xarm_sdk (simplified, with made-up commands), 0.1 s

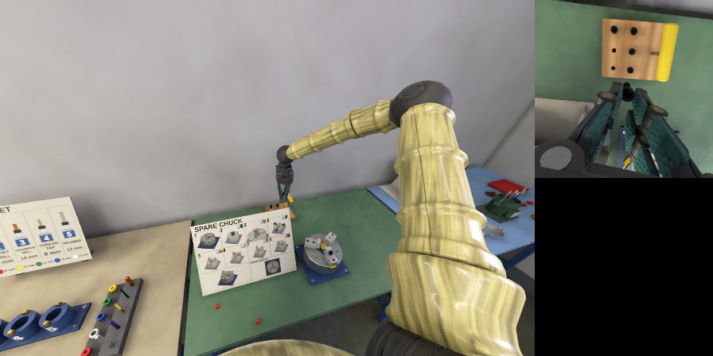R 775 -405 225, 1 1 -100, -33 -95 -1, 15. Base. Camera 132 -35 832, 76 -33 -57, -40 -92 0
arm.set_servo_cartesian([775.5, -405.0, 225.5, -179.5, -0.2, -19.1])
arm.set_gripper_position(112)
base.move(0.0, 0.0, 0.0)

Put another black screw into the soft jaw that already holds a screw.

arm.set_servo_cartesian([720.4, -433.0, 234.9, -179.9, 0.3, -17.1])
arm.set_gripper_position(0)
